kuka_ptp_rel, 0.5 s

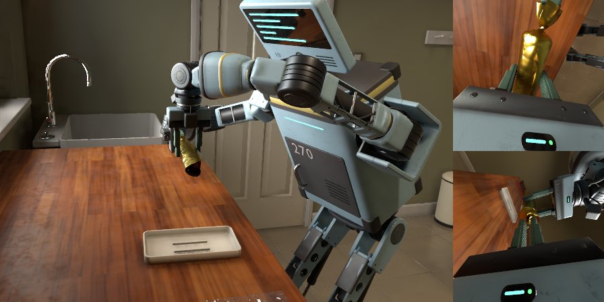R joints 58 67 -33 118 -30 35 -163, 474 -181 148, 28 96 0, 4 -1 100, 11. L joints 146 -5 -107 68 -57 84 -40, 507 -76 151, 0 0 -100, -96 28 0, 45. Torso joints 393. Camera 1014 936 495, -51 -81 -29, -85 52 4

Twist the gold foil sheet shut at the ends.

R: PTP_REL {A1 -8.39, A2 1.60, A3 9.26, A4 -0.52, A5 1.64, A6 4.20, A7 -1.23}
L: PTP_REL {A1 -0.09, A2 0.01, A3 -0.04, A4 0.04, A5 -0.02, A6 -0.07, A7 0.01}
L: GRIP(40.2)
